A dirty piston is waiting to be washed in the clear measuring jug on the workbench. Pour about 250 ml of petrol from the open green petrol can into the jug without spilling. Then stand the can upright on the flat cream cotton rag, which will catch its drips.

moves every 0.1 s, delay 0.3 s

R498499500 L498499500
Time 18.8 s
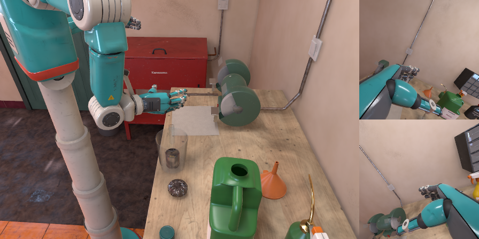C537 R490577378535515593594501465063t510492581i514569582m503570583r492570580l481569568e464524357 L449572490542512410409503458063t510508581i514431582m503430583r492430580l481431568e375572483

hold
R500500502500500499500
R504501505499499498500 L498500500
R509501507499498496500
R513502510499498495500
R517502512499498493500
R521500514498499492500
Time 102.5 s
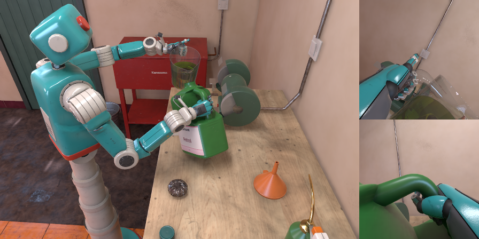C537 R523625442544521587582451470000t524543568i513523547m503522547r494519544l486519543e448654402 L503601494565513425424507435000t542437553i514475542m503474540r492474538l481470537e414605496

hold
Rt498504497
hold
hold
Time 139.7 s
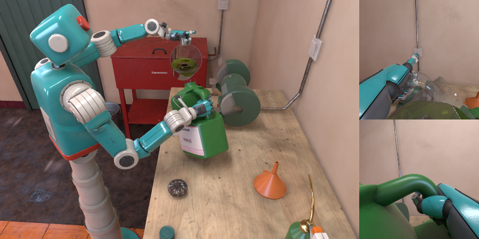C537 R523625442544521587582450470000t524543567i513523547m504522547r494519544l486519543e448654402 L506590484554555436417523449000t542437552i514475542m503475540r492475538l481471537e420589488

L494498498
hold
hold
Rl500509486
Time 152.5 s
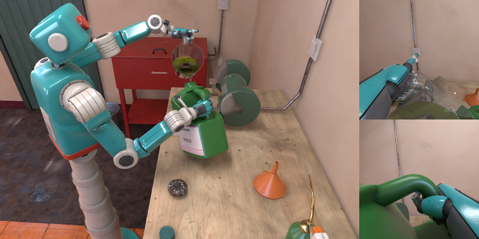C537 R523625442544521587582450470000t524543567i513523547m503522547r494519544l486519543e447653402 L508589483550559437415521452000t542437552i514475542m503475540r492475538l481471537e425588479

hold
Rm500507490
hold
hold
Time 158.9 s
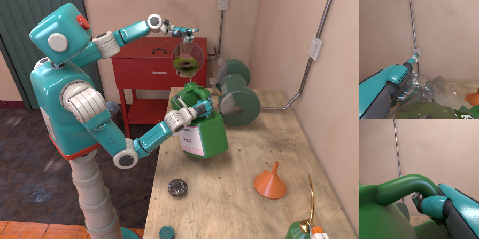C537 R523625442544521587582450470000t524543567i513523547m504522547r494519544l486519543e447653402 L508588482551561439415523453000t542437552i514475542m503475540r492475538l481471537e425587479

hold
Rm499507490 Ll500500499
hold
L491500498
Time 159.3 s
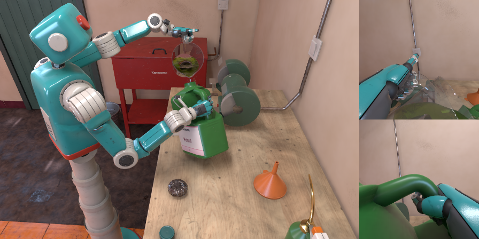C537 R523625442544521587582450470000t524543567i513523547m504522547r494519544l486519543e447653402 L508588482550562439415523453000t542437552i514475542m503475540r492475538l481471537e426587478

hold
Rr499508490
Rm500507490 L492500498
hold
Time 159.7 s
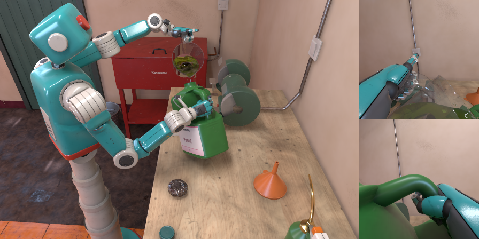C537 R523625442544521587582450470000t524543567i513523547m503522547r494519544l486519543e447653402 L508588482550562439415523453000t542437552i514475542m503475540r492475538l481471537e425587478

Rm501507490
hold
hold
Rl500509486
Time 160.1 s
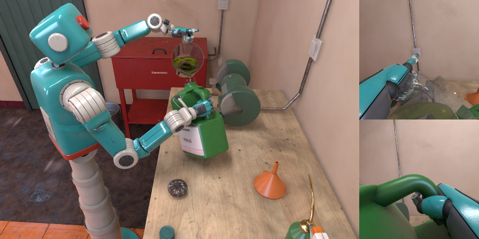C537 R523625442544521587582450470000t524543567i513523547m503522547r494519544l486519543e447653402 L508588482550561439415523453000t542437552i514475542m503475540r492475538l481471537e425587479

hold
Rr499509491
Rt498504498
hold
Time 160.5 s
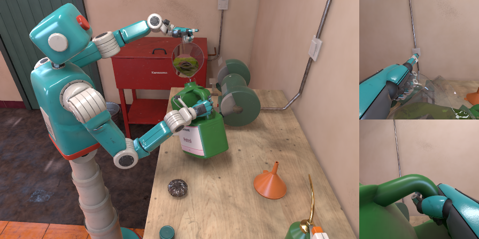C537 R523625442544521587582450470000t524543567i513523547m504522547r494519544l486519543e447653402 L508588482550561439415523453000t542437552i514475542m503475540r492475538l481471537e425587479

Rr500509491
hold
hold
hold
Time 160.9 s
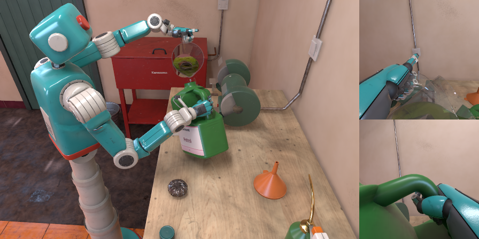C537 R523625442544521587582450470000t524543567i513523547m504522547r494519544l486519543e447653402 L508588482550562439415523453000t542437552i514475542m503475540r492475538l481471537e425587479

hold
hold
Rr499509491
hold
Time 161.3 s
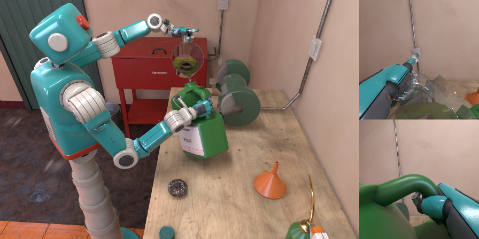C537 R523625442544521587582450470000t524543567i513523547m504522547r495519544l486519543e447653402 L508588482550561439415523453000t542437552i514475542m503475540r492475538l481471537e425587479

Rt499504497
Rl499508486
hold
hold
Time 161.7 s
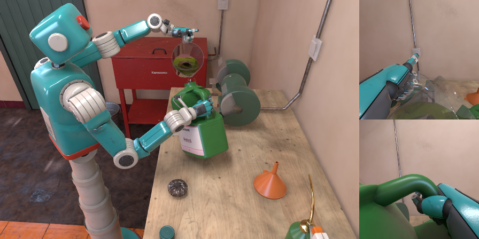C537 R523625442544521587582450470000t524543567i513523547m504522547r494519544l486519543e447653402 L508588482550562439415523453000t542437552i514475542m503475540r492475538l481471537e425587479

Rt499504498
Rm499507490
hold
hold
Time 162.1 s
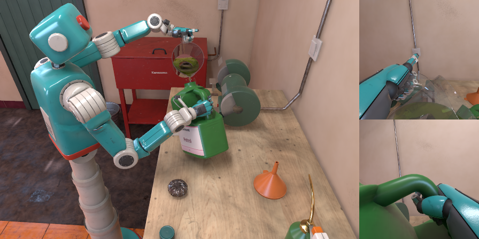C537 R523625442544521587582450470000t524543567i513523547m504522547r494519544l486519543e447653402 L508588482550561439415523453000t542437552i514475542m503475540r492475538l481471537e425587479

hold
Rr499509491
hold
Rm501507489
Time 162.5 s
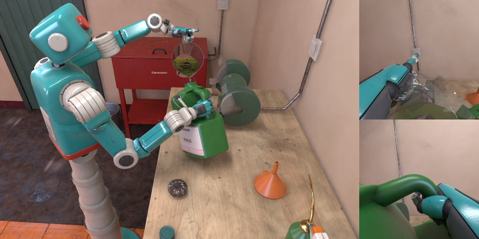C537 R523625442544521587582450470000t524543567i513523547m503522547r494519544l486519543e447653402 L508588482550562439415523453000t542437552i514475542m503475540r492475538l481471537e425587479

hold
hold
Rm500507490
hold
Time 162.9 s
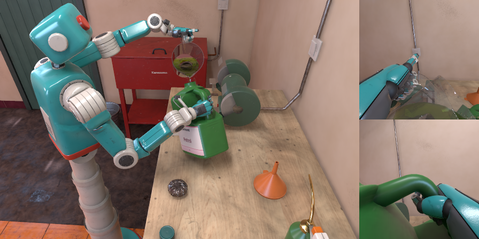C537 R523625442544521587582450470000t524543567i513523547m504522547r494519544l486519543e447653402 L508588482550562439415523453000t542437552i514475542m503475540r492475538l481471537e425587479

hold
Rl500509486
hold
Rt498504498
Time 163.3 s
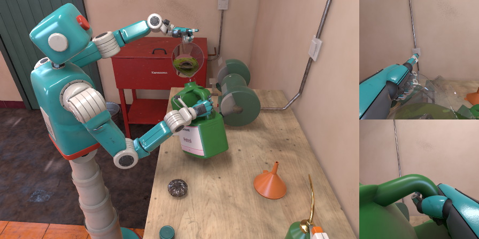C537 R523625442544521587582450470000t524543567i513523547m504522547r494519544l486519543e447653402 L508588482550561439415523453000t542437552i514475542m503475540r492475538l481471537e425587479

hold
hold
hold
hold
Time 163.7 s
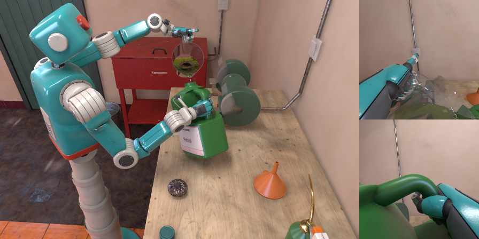C537 R523625442544521587582450470000t524543567i513523547m504522547r494519544l486519543e447653402 L508588482550561439415523453000t542437552i514475542m503475540r492475538l481471537e425587479

hold
hold
hold
hold
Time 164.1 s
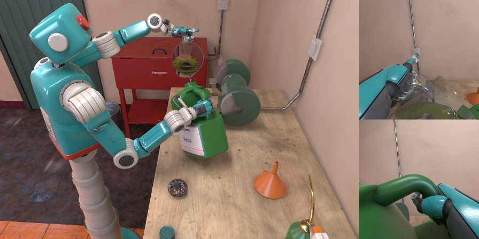C537 R523625442544521587582450470000t524543568i513523547m504522547r494519544l486519543e447653402 L508588482550561439415523453000t542437552i514475542m503475540r492475538l481471537e425587479

hold
Rl499508486
hold
hold
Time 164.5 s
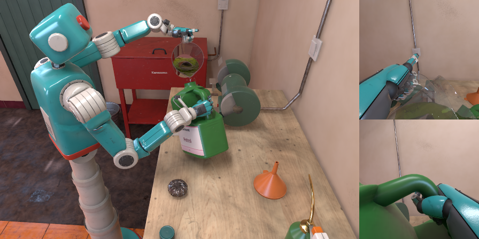C537 R523625442544521587582450470000t524543568i513523547m504522547r494519544l486519543e447653402 L508588482550561439415523453000t542437552i514475542m503475540r492475538l481471537e425587479

hold
hold
Rt498504497i502507488
hold
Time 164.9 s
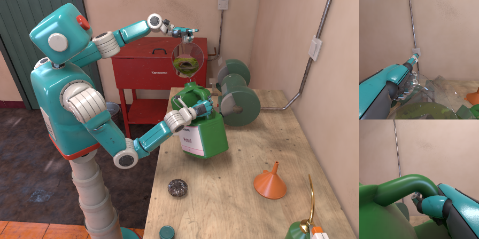C537 R523625442544521587582450470000t524543568i513523547m504522547r494519544l486519543e447653402 L508588482550561439415523453000t542437552i514475542m503475540r492475538l481471537e425587479

hold
hold
hold
Rt499504498
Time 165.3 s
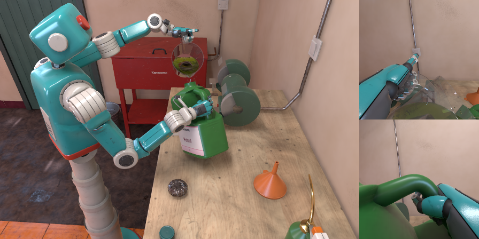C537 R523625442544521587582450470000t524543567i513523547m504522547r494519544l486519543e447653402 L508588482550561439415523453000t542437552i514475542m503475540r492475538l481471537e425587479

Rm500507491
hold
hold
Rl500509486
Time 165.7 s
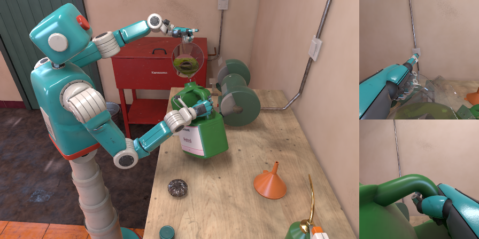C537 R523625442544521587582450470000t524543567i513523547m504522547r494519544l486519543e447653402 L508588482550561439415523453000t542437552i514475542m503475540r492475538l481471537e425587479

hold
hold
hold
Rm500507490
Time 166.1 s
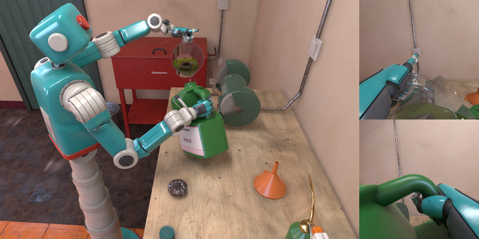C537 R523625442544521587582450470000t524543567i513523547m504522547r494519544l486519543e447653402 L508588482550561439415523453000t542437552i514475542m503475540r492475538l481471537e425587479

Ri501507488
hold
Rr498508491
L491499497
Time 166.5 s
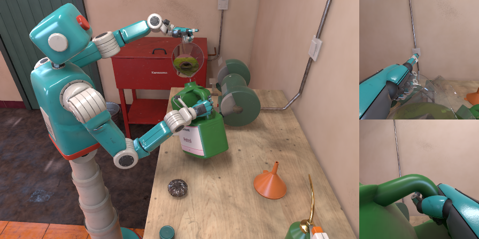C537 R523625442544521587582450470000t524543567i513523547m504522547r494519544l486519543e447653402 L508588482550562439415523453000t542437552i514475542m503475540r492475538l481471537e425587479

hold
hold
hold
R498498499l499508486 L492499497
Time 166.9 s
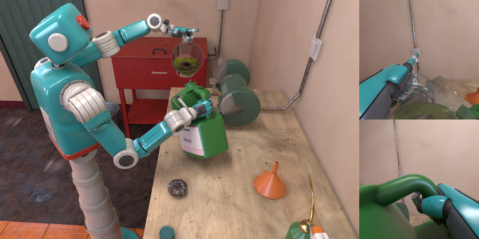C537 R523625442544521587582450470000t524543567i513523547m504522547r493519544l486519543e447653402 L508588482550562439415523453000t542437552i514475542m503475540r492475538l481471537e425587480

Rr500509491 L491499497501500500500
hold
hold
L492499498
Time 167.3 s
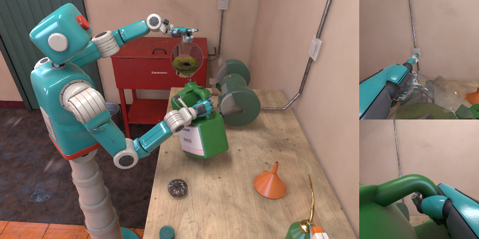C537 R523625442544521587582450470000t524543567i513523547m504522547r493519544l486519543e447653402 L508588482550561439415523453000t542437552i514475542m503475540r492475538l481471537e424587481

hold
hold
hold
hold
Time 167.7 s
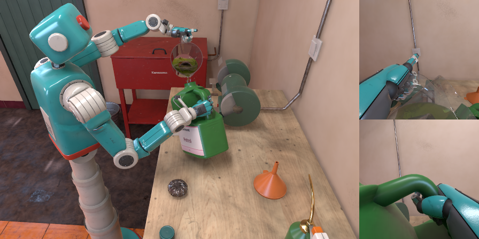C537 R523625442544521587582450470000t524543567i513523547m504522547r494519544l486519543e447653402 L507588482550562440415523453000t542437552i514475542m503475540r492475538l481471537e423587483

hold
hold
hold
hold
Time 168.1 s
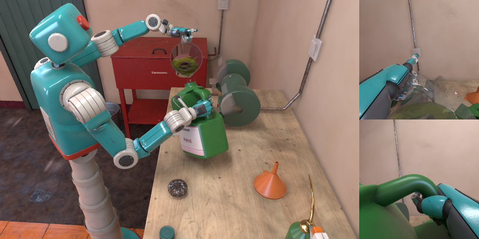C537 R523625442544521587582450470000t524543567i513523547m504522547r494519544l486519543e447653402 L507588482550562440415523453000t542437552i514475542m503475540r492475538l481471537e423587483

hold
Rl500509486
hold
L493499498
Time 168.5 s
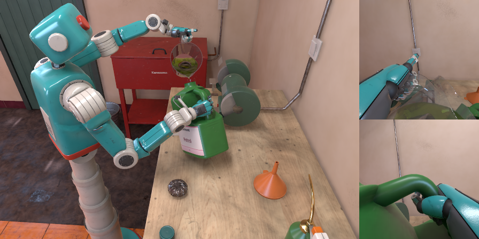C537 R523625442544521587582450470000t524543567i513523547m504522547r494519544l486519543e447653402 L507588482550562440415523453000t542437552i514475542m503475540r492475538l481471537e423587483

hold
Rt498504497
L493499498
hold
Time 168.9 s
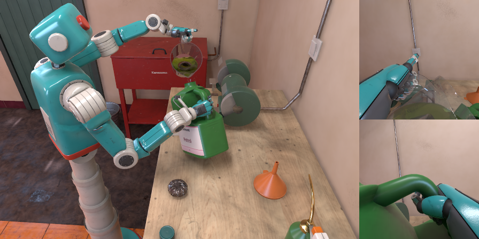C537 R523625442544521587582450470000t524543567i513523547m504522547r494519544l486519543e447653402 L507588482550562440415523453000t542437552i514475542m503475540r492475538l481471537e423587483

L493499498501500500500
hold
L493499498
hold
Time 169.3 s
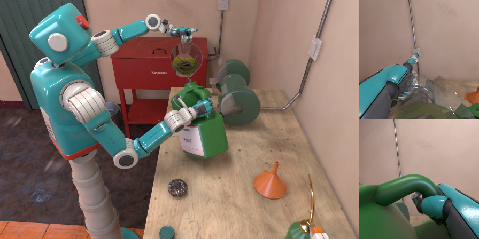C537 R523625442544521587582450470000t524543567i513523547m504522547r494519544l486519543e447653402 L507588481550562440415523453000t542437552i514475542m503475540r492475538l481471537e423587483

hold
Rt498503498l499508486
hold
Rt498503499
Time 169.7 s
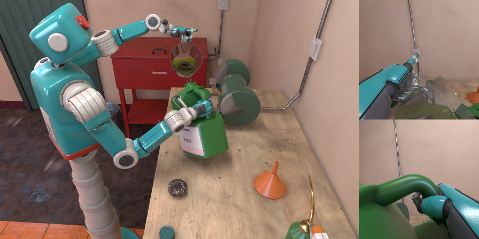C537 R523625442544521587582450470000t524543567i513523547m504522547r494519544l486519543e447653402 L507587481550562440415524453000t542437552i514475542m503475540r492475538l481471537e423587483

hold
L493499498501500501500
Rt499504498
hold
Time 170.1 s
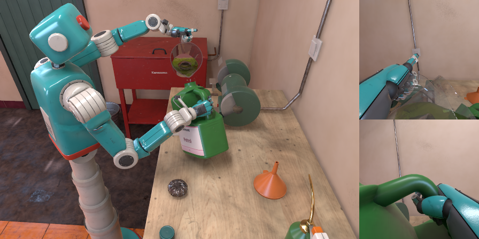C537 R523625442544521587582450470000t523543567i513523547m504522547r494519544l486519543e447653402 L507587481550562440415524453000t542437552i514475542m503475540r492475538l481471537e423587483

hold
hold
hold
L493499498
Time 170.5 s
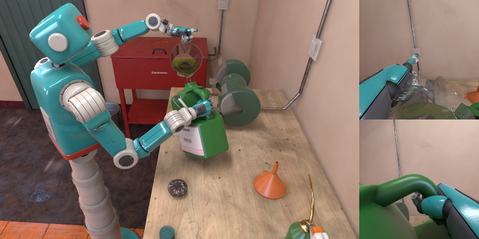C537 R523625442544521587582450470000t524543568i513523547m504522547r494519544l486519543e447653402 L507587481550563440415523453000t542437552i514475542m503475540r492475538l481471537e423587483

Rr499508490
Rm501507489
hold
Rl500509486
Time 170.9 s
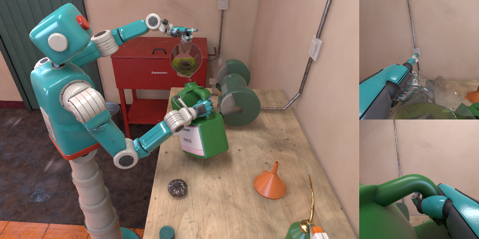C537 R523625442544521587582450470000t524543568i513523547m504522547r494519544l486519543e447653402 L507587481550563440415523453000t542437552i514475542m503475540r492475538l481471537e423587483

hold
Rt499505497m500507490
hold
Rr500509491
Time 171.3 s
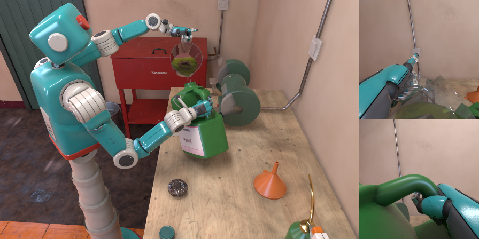C537 R523625442544521587582450470000t524543568i513523547m504522547r494519544l486519543e447653402 L507587481550563440415523453000t542437552i514475542m503475540r492475538l481471537e423587482

hold
hold
Rt498504497
hold
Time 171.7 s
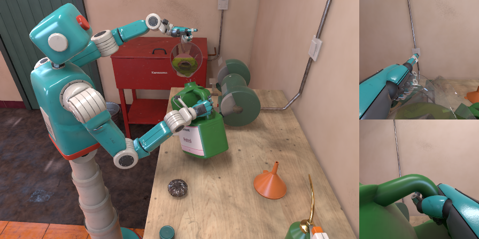C537 R523625442544521587582450470000t524543567i513523547m504522547r494519544l486519543e447653402 L507587481550563440415523453000t542437552i514475542m503475540r492475538l481471537e423587482

Rm499507490
Rr499509491
hold
Rl499508486 L493499498
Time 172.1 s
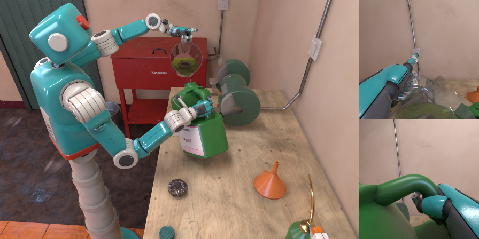C537 R523625442544521587582450470000t524543567i513523547m504522547r495519544l486519543e447653402 L507587481550563440415523453000t542437552i514475542m503475540r492475538l481471537e423587482

Rm500507490
hold
L493499498501500500500
hold
